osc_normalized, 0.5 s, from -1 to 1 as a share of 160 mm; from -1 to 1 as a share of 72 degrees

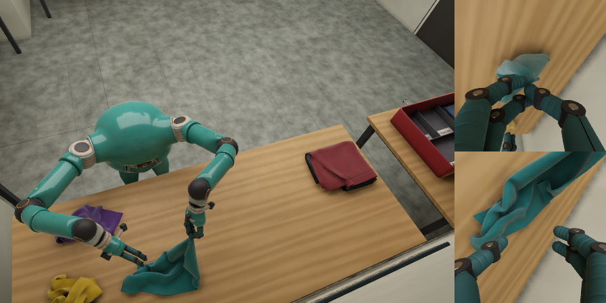R 639 -107 996, 40 46 -79, 52 60 61, 60, tips 0 -39 145, 12 38 147, -12 38 147. L 637 116 1041, 30 -19 -93, 92 31 23, 0, tips 0 0 143, 12 -12 145, -12 5 143. Base. Camera 965 29 2130, -49 26 -83, 36 93 8

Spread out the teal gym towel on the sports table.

[-0.089, -0.062, 0.034, 0.011, 0.004, 0.222, 0.06, 0.000, 0.000, 0.000, 0.000, 0.000, 0.000, 0.000, 0.000, 0.000, -0.101, 0.023, 0.240, -0.075, -0.036, -0.033, 0.99, 0.000, 0.000, 0.000, 0.000, 0.000, 0.000, 0.000, 0.000, 0.000, 0.000, 0.000, 0.000]
